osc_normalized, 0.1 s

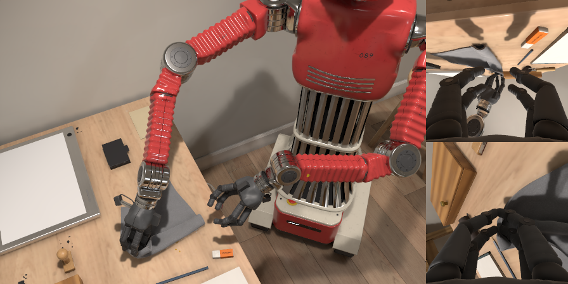R 796 -430 682, 57 -15 -81, -82 -2 -57, 0, tips 18 -4 147, 18 5 148, -18 10 148, -18 -5 147. L 628 -227 722, 50 -65 -57, 80 60 1, 43, tips 18 29 147, 18 -29 147, -18 -29 147, -18 29 147. Camera 1215 30 1793, -59 -26 -76, -35 93 -4

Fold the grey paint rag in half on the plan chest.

[0.003, 0.003, -0.005, -0.003, -0.006, -0.005, 1.00, 0.000, 0.000, 0.000, 0.000, 0.000, 0.000, 0.000, 0.000, 0.000, 0.000, 0.000, 0.000, 0.000, 0.000, 0.000, 0.000, 0.000, 0.000, 0.32, 0.000, 0.000, 0.000, 0.000, 0.000, 0.000, 0.000, 0.000, 0.000, 0.000, 0.000, 0.000]
